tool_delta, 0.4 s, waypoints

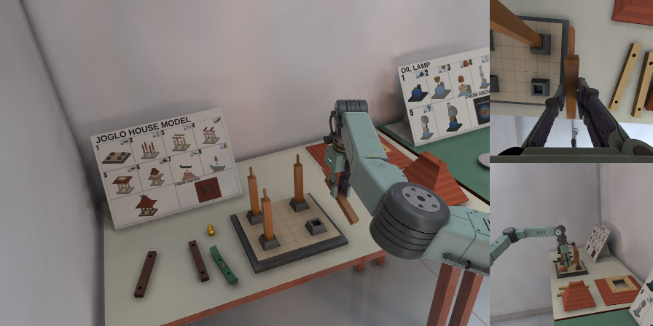R 196 646 849, -5 99 12, 93 0 37, 19. Base. Camera 768, -5 53 85, 99 10 0

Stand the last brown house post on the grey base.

R495469470498561504482 B500500500
